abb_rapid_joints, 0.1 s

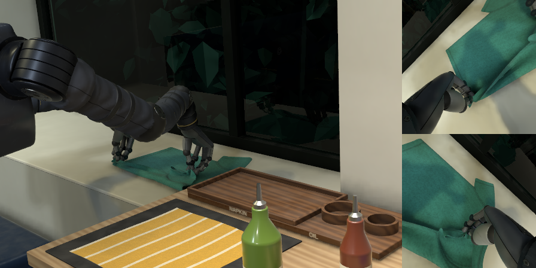R joints 55 3 -40 43 23 -77 39, 671 -105 29, -34 8 -94, 91 -22 -35, 0, tips 16 55 118, 25 49 123, 3 54 124, -12 49 122, -28 52 109. L joints 57 13 -50 45 44 -70 7, 669 168 28, -34 8 -94, -91 22 35, 0, tips 13 -46 122, 21 -54 125, 4 -56 125, -12 -50 122, -27 -52 109. Torso joints 577. Base. Camera -797 -1203 652, 78 56 -27, 56 -82 -7
T_ROB_R: MoveAbsJ [55.1,2.5,-40.0,42.8,22.7,-76.6,38.9], vmax, fine, tool0;
T_ROB_R: g_MoveTo 0.0;
T_ROB_R: Set_thumb [15.7,55.2,118.0];
T_ROB_R: Set_index [24.7,48.9,123.3];
T_ROB_R: Set_middle [2.9,53.9,124.4];
T_ROB_R: Set_ring [-12.4,49.3,121.9];
T_ROB_R: Set_little [-27.7,51.8,109.2];
T_ROB_L: MoveAbsJ [57.4,13.3,-49.5,44.6,44.2,-70.5,7.4], vmax, fine, tool0;
T_ROB_L: g_MoveTo 0.0;
T_ROB_L: Set_thumb [12.6,-46.3,121.7];
T_ROB_L: Set_index [20.6,-54.1,125.1];
T_ROB_L: Set_middle [3.9,-55.8,125.0];
T_ROB_L: Set_ring [-12.3,-49.7,121.7];
T_ROB_L: Set_little [-27.4,-51.9,109.2];
Set_torso [577.0];
Set_base [0.0,0.0,0.0];

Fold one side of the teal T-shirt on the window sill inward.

T_ROB_R: MoveAbsJ [56.2,1.9,-40.0,40.2,22.6,-75.4,38.5], vmax, fine, tool0;
T_ROB_R: Set_thumb [18.7,70.6,108.5];
T_ROB_R: Set_index [19.8,37.9,117.1];
T_ROB_R: Set_middle [4.1,46.8,120.5];
T_ROB_R: Set_ring [-12.4,49.2,121.9];
T_ROB_L: MoveAbsJ [58.8,11.8,-49.4,41.0,44.3,-69.5,6.1], vmax, fine, tool0;
T_ROB_L: Set_thumb [19.6,-71.9,107.7];
T_ROB_L: Set_index [20.0,-36.7,116.9];
T_ROB_L: Set_middle [4.1,-46.8,120.9];
T_ROB_L: Set_ring [-12.3,-49.6,121.7];
T_ROB_L: Set_little [-27.3,-51.8,109.2];
